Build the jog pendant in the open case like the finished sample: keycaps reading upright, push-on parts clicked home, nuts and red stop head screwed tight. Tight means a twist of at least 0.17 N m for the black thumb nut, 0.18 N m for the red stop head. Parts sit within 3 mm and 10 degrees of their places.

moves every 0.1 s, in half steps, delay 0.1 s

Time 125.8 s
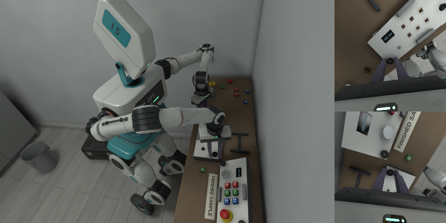C541 R524705395500600500400500498032e468602361 L519705463500600500428500430032e535642536

R500500500500396500500 L500500500500412500500
R500500500500394500500 L500500500500408500500
R500500500500394500500 L500500500500408500500
R501500498500392500500 L500500500500410500500
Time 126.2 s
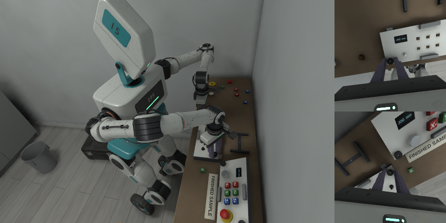C541 R524705396500600500426500433032e468607356 L519705463500600500482500402032e535642536

R501500498500392500500e501518487 L500500500500410500500e501494503
R500500500500400500480 L500500500500416500480
R501500503500438500500 L500500500500448500500
L500500500500482500500
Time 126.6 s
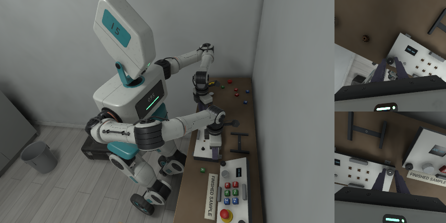C541 R525705395500600500496500400032e468611353 L519705463500600500547500412032e535642536

R500500500
hold
hold
hold
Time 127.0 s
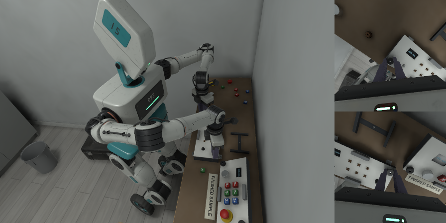C541 R524705395499600500505500400023e468612353 L519705463500600500554500416023e535642536

hold
R500500500501550498500
R500500500501598498500
R500500500500616500500
R500500500500618500500e500474522
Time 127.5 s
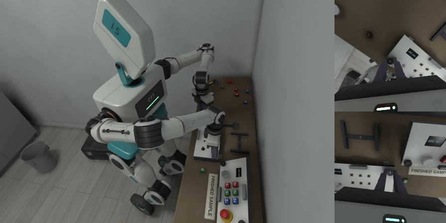C541 R524705395500600500459500409023e468610354 L519705463500600500553500415023e535642536

R500500500500618500500
R500500500500618500500
R500500500500620500500
R500500500500616500500
